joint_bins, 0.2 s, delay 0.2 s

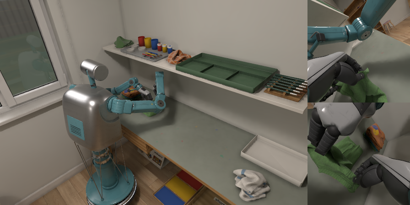R joints 75 32 -39 86 67 -103 -42, 574 -235 947, 6 -36 -93, 24 91 -33, 0, tips 16 41 124, 22 56 126, 5 55 126. L joints 68 -9 -52 83 63 -72 -15, 445 -200 947, -6 -25 -97, -9 97 -24, 0, tips 17 -44 122, 22 -58 125, 5 -56 124. Torso joints 233. Base. Camera -714 -1177 1875, 67 53 -52, 57 -81 -9

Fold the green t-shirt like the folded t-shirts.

128 134 127 131 132 128 129 0 128 128 128 128 128 128 128 128 128 129 124 126 125 127 129 128 0 128 128 128 128 128 128 128 128 128 128 129 131 131
